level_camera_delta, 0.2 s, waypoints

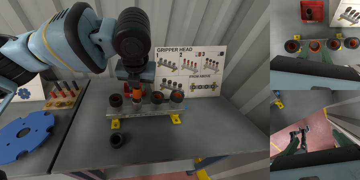R 419 131 74, 0 100 0, 99 0 -12, 110. L 8 238 288, 6 93 37, 99 0 -17, 37. Base. Head 7 41. Camera 440, 0 66 75, 100 0 0

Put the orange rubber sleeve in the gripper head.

R500499500500500500500 L500506496500500500490 B500500500 E499500
